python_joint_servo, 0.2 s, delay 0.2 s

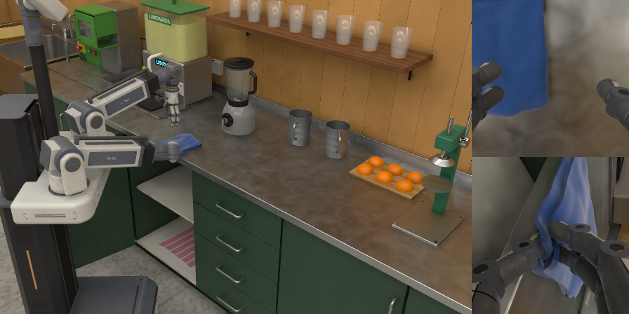R joints -35 74 38 66 -56 -91, 392 299 923, -7 88 -47, -4 47 88, 0, tips 0 -9 147, 12 6 147, -12 8 148. L joints 43 101 49 0 -107 -104, 369 464 1009, -9 -8 -99, -48 87 -3, 82, tips 0 50 146, 12 -49 147, -12 -49 147. Torso joints 657. Camera 628 -1809 2073, 2 87 -49, 100 -2 1
right.servo_j([-0.615, 1.291, 0.038, 1.160, -0.976, -1.590])
right.gripper.move(0.000)
right.move_thumb(0.000, -0.009, 0.147)
right.move_index(0.012, 0.006, 0.147)
right.move_middle(-0.012, 0.008, 0.148)
left.servo_j([0.744, 1.756, 0.049, -0.002, -1.872, -1.811])
left.gripper.move(0.082)
left.move_thumb(0.000, 0.050, 0.146)
left.move_index(0.012, -0.049, 0.147)
left.move_middle(-0.012, -0.049, 0.147)
torso.move(0.657)

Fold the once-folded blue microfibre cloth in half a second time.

right.servo_j([-0.648, 1.410, 0.040, 0.932, -1.014, -1.360])
right.move_thumb(0.000, 0.017, 0.132)
right.move_index(0.012, -0.013, 0.137)
right.move_middle(-0.012, -0.014, 0.137)
left.move_thumb(0.000, 0.051, 0.146)
left.move_middle(-0.012, -0.049, 0.146)
